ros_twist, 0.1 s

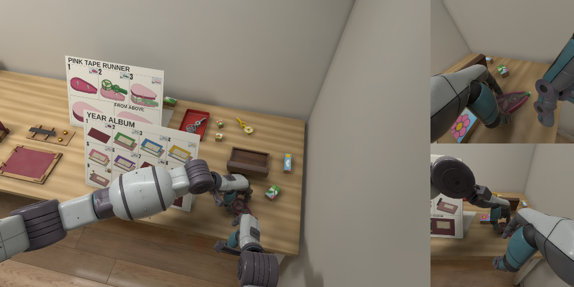R 622 -217 92, 1 46 -89, 100 -2 0, 34, tips 21 20 153, 21 96 155, 9 55 92. L 758 -191 25, -10 -24 -96, -92 40 -1, 31, tips 21 -22 153, 22 -91 155, 8 -56 78. Base. Camera 285 -329 1007, 55 28 -79, 47 -89 1

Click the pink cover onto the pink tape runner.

right_twist: {linear: {x: 0.000, y: 0.000, z: 0.000}, angular: {x: 0.00, y: 0.00, z: 0.00}}
right_gripper: {position: 0.035}
right_thumb: {thumb_x: 0.000, thumb_y: 0.000, thumb_z: 0.000}
right_index: {index_x: 0.000, index_y: 0.000, index_z: 0.000}
right_middle: {middle_x: 0.000, middle_y: 0.000, middle_z: 0.000}
left_twist: {linear: {x: 0.001, y: -0.003, z: -0.014}, angular: {x: 0.00, y: 0.00, z: 0.00}}
left_gripper: {position: 0.016}
left_thumb: {thumb_x: 0.000, thumb_y: 0.000, thumb_z: 0.000}
left_index: {index_x: 0.000, index_y: 0.000, index_z: 0.000}
left_middle: {middle_x: 0.000, middle_y: 0.000, middle_z: 0.000}
cmd_vel: {linear: {x: 0.000, y: 0.000}, angular: {z: 0.00}}
